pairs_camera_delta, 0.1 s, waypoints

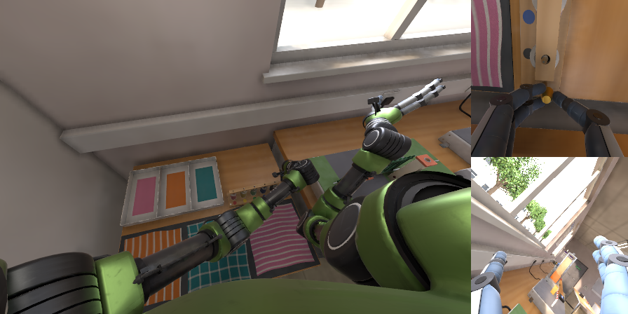R 549 -206 512, 69 -72 6, 21 13 -97, 126, tips 0 -75 146, 12 74 147, -12 74 147. L 245 126 804, 1 57 82, -21 -80 56, 8, tips 0 12 145, 12 -14 146, -12 -13 146. Base. Head -10 55. Camera 791, 0 -57 -82

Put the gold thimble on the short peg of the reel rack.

R: position x=+1 y=+0 z=+1 thumb thumb_x=+0 thumb_y=+0 thumb_z=+0 index index_x=+0 index_y=+0 index_z=+0 middle middle_x=+0 middle_y=+0 middle_z=+0 | L: position x=-3 y=+5 z=-2 rotation rx=-0.4 ry=-0.4 rz=-0.2 grip=-8 thumb thumb_x=+0 thumb_y=-7 thumb_z=-2 index index_x=+0 index_y=+6 index_z=-2 middle middle_x=+0 middle_y=+6 middle_z=-2 | base forward=+0 left=+0 turn_left=+0.0 | head pan=+0.4 tilt=+0.0
